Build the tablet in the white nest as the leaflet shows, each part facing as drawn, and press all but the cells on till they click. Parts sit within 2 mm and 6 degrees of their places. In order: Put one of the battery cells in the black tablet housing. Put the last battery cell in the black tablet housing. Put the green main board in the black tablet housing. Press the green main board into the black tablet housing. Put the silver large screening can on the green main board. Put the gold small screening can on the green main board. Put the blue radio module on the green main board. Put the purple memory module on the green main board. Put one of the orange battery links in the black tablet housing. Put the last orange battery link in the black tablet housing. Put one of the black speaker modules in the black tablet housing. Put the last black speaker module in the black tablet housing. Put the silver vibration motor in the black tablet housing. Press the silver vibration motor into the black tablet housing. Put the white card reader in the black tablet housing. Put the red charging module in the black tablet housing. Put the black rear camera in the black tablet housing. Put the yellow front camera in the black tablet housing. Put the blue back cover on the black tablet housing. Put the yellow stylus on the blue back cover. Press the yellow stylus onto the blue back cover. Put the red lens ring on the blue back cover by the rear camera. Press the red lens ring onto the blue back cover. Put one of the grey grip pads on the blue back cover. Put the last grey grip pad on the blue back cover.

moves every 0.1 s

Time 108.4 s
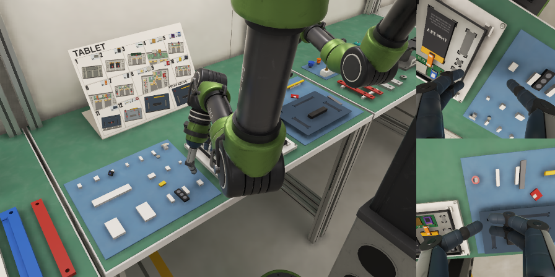C539 R563655508500600500581500559008t500487629i512512631m488512631e601596436 L497667426508599514448516416075t500546645i512454647m488454647e518599350

L480500462498529500500
L486503465500524500500
L492504469501518500500
L498507474
L502507478500505501500
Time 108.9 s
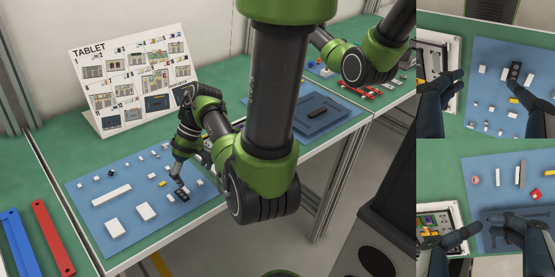C539 R563655508500600500581500559008t500487629i512512631m488512631e601596436 L492669413513599511426517435075t500546645i512454647m488454647e521599337

L503506486
hold
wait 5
L501499499
hold
hold
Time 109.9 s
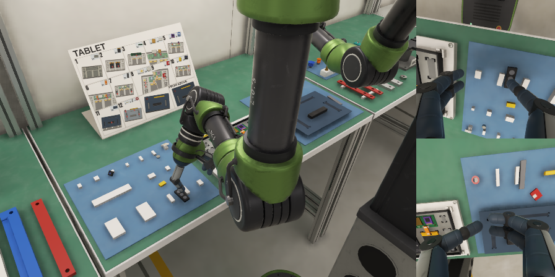C539 R563655508500600500581500559008t500487629i512512631m488512631e601596436 L493670411512599510425516435075t500546645i512454647m488454647e522599334

L501501499
L501503499
L501505499
L500506499
L500507499
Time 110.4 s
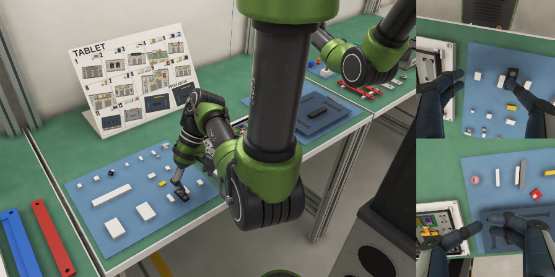C539 R563655508500600500581500559008t500487629i512512631m488512631e601596436 L493672411512599510425516435075t500546645i512454647m488454647e522599334

L500506499
hold
hold
L500500499
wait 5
L501500499
L502500497
L504500495
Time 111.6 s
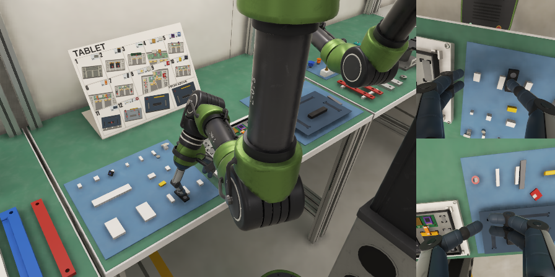C539 R563655508500600500581500559008t500487629i512512631m488512631e601596436 L493673410512599510425515435075t500547645i512454647m488454647e522599334

L504500494
L505500493
L505500493
L505501493t500501501
L504501494
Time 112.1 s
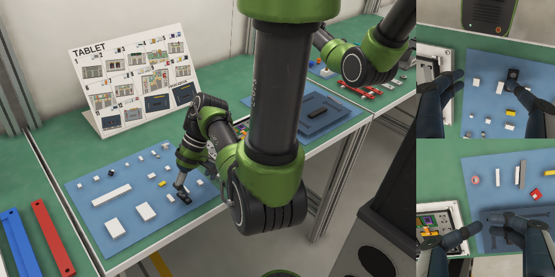C539 R563655508500600500581500559008t500487629i512512631m488512631e601596436 L495673408512599510425515435075t500547645i512454647m488454647e522598331

L504500493
L504501493
L504501494
L503501496
hold
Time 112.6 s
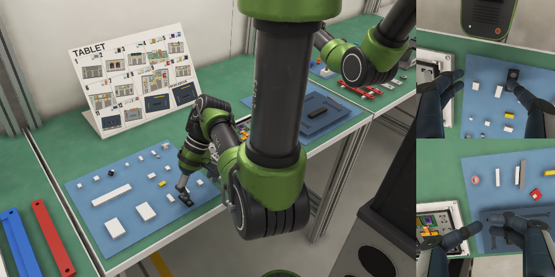C539 R563655508500600500581500559008t500487629i512512631m488512631e601596436 L497673406511599510425515435076t500547646i512454647m488454647e523598329

hold
Lt500500499
hold
L500500499
L500495498t500499500
L498490497
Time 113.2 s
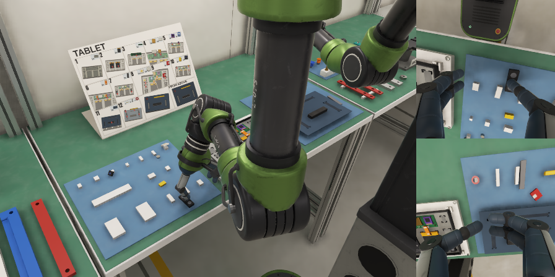C539 R563655508500600500581500559008t500487629i512512631m488512631e601596436 L497673406512599510425515435076t500547645i512454647m488454647e523598329

L492490490498499503500
L485495482494499507500t500497497i500503498m500503498
L482501477492500509500t500488486i500511487m500511487
L482505478492500508500t500487485i500512486m500512486
L487507484495500506500t500488488i500511487m500511487
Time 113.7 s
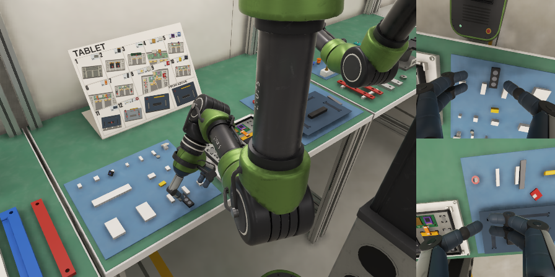C539 R563655508500600500581500559008t500487629i512512631m488512631e601596436 L491671399504600503425505434054t500536635i512465638m488465637e524598327

L493509491t500489494i500510493m500510493
L498507497t500490498i500510497m500510497
L500504499t500494499i500509499m500509499
Lt500495500
Lt500498499i500501499m500501499
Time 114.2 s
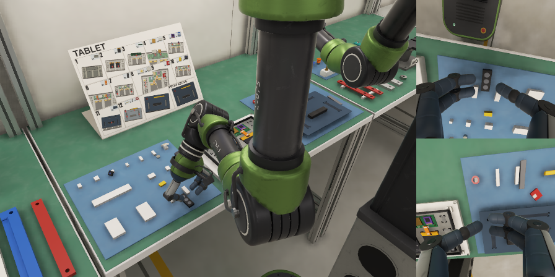C539 R563655508500600500581500559008t500487629i512512631m488512631e601596436 L489674397501600501425501434030t500524630i512477631m488477631e524598327

Lt500495498i500502499m500502499
Lt500499500m500501500
L500502499t500498500i500502500m500502500
L499508500499500500500t500497501i500504501m500504501
L499512500499500501500t500499500i500500501m500501500
L499514500t500497499i500502499m500502499
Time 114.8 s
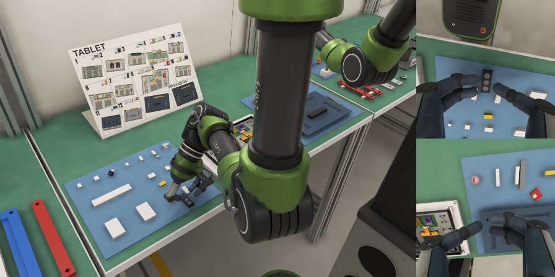C539 R563655508500600500581500559008t500487629i512512631m488512631e601596436 L489676397500600500425500434022t500519629i512481631m488481631e524598328

L500512499t500499500i500501500m500501500
L500509499t500498499i500503499m500502499
L501506499t500496501i500504501m500504501
L500503499i500505501m500504501
Lt500496501m500504501
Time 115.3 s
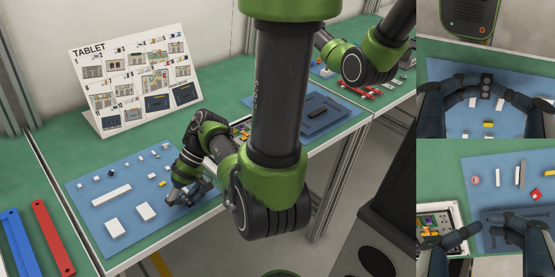C539 R563655508500600500581500559008t500487629i512512631m488512631e601596436 L489680397500600500425500434015t500516629i512484631m488484631e523598330

Lt500495500i500505500m500505500
Lt500501500i500501499m500505500
Lt500499499i500502499m500501499
Lt500497498i500503498m500502498
hold
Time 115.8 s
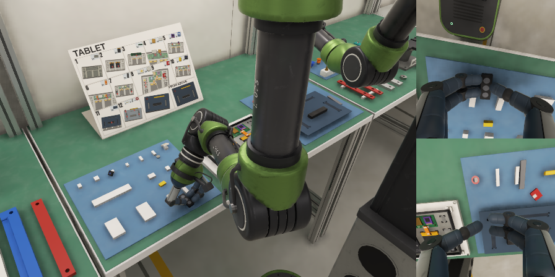C539 R563655508500600500581500559008t500487629i512512631m488512631e601596436 L489680398500600500425500434011t500514629i512486631m488486631e523598330

L500499499t500496498
L500496499
L501491500i500503499m500502499
L506481510
L512473521500501500500
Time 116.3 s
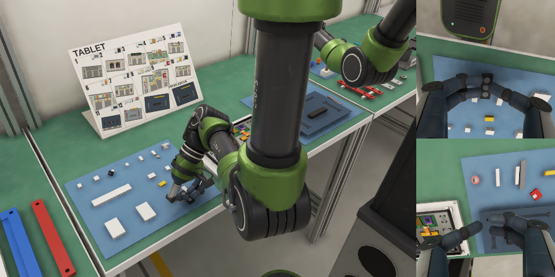C539 R563655508500600500581500559008t500487629i512512631m488512631e601596436 L489676399500600500425500434009t500513628i512487630m488487630e523598329

L521474537500502500500
L528482548500503500500
L534490555500503499500
L537496557500503499500
L539498557500503499500
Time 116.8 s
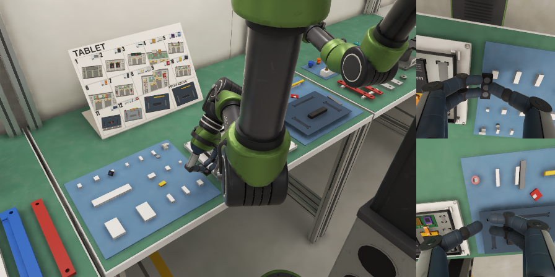C539 R563655509500600500581500559008t500487629i512512631m488512631e601596436 L502670421500600500422499437009t500513628i512487630m488487630e519599344

L540499554500503499500
L537499542
L533500526500502499500
L526503511501502500500
L518506501501502500500
